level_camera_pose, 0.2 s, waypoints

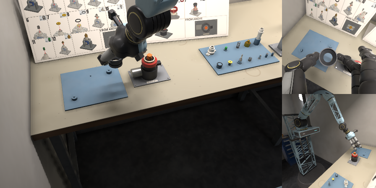R -88 543 694, -38 79 48, 76 -2 65, 51, tips 0 -41 176, 30 99 175, 0 33 177, -30 96 176. Base. Camera 693, 0 73 69, 100 0 0
R478636424462579548576498565051t500500500i500500500m500500500r500500500 B500500500

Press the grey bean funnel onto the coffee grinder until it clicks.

R493634431467579552583497556036t500519496i500498501m500470490
